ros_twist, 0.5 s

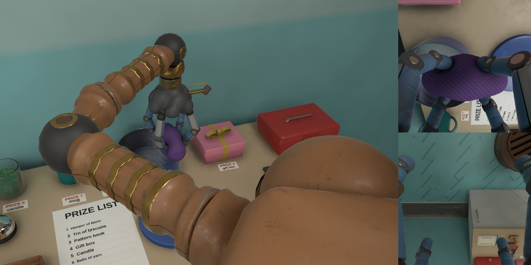R 573 -365 1269, 0 0 -100, 0 100 0, 195, tips 0 -110 179, 109 0 179, 0 109 179, -109 0 179. L 616 684 1035, 0 -1 -100, 0 -100 1, 65, tips 0 42 179, 43 0 179, 0 -43 180, -43 0 180. Camera -220 274 1756, 75 29 -60, 39 -92 4

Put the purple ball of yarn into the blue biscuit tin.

right_twist: {linear: {x: 0.000, y: 0.000, z: 0.000}, angular: {x: 0.00, y: 0.00, z: 0.00}}
right_gripper: {position: 0.195}
right_thumb: {thumb_x: 0.000, thumb_y: 0.000, thumb_z: 0.000}
right_index: {index_x: 0.000, index_y: 0.000, index_z: 0.000}
right_middle: {middle_x: 0.000, middle_y: 0.000, middle_z: 0.000}
right_ring: {ring_x: 0.000, ring_y: 0.000, ring_z: 0.000}
left_twist: {linear: {x: 0.016, y: 0.143, z: -0.004}, angular: {x: 0.00, y: 0.00, z: 0.00}}
left_gripper: {position: 0.051}
left_thumb: {thumb_x: 0.000, thumb_y: 0.000, thumb_z: 0.000}
left_index: {index_x: 0.000, index_y: 0.000, index_z: 0.000}
left_middle: {middle_x: 0.000, middle_y: 0.000, middle_z: 0.000}
left_ring: {ring_x: 0.000, ring_y: 0.000, ring_z: 0.000}
